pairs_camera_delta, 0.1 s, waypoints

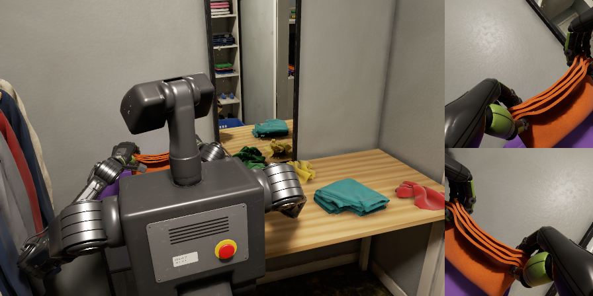R -165 16 1306, -39 40 83, -43 -88 22, 10, tips 16 33 125, 21 60 126, 3 58 125, -12 52 121, -27 54 109. L -322 40 1272, 10 32 94, 0 95 -32, 11, tips 16 -33 125, 21 -60 126, 4 -57 126, -13 -52 122, -27 -54 109. Base. Camera 1580, -6 -92 -40

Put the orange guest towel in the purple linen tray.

R: position x=-34 y=-3 z=+27 rotation rx=+0.1 ry=-1.0 rz=-0.4 grip=-10 thumb thumb_x=-1 thumb_y=+3 thumb_z=-1 index index_x=+0 index_y=-3 index_z=-1 middle middle_x=+0 middle_y=-1 middle_z=-1 ring ring_x=+0 ring_y=+1 ring_z=+1 little little_x=+0 little_y=+1 little_z=+0 | L: position x=-36 y=-4 z=+31 rotation rx=+0.2 ry=-0.9 rz=-0.4 grip=-11 thumb thumb_x=-1 thumb_y=-4 thumb_z=-1 index index_x=+0 index_y=+3 index_z=-1 middle middle_x=+0 middle_y=+3 middle_z=-2 ring ring_x=+0 ring_y=+0 ring_z=+0 little little_x=+0 little_y=-1 little_z=+0 | base forward=+0 left=+0 turn_left=+0.0
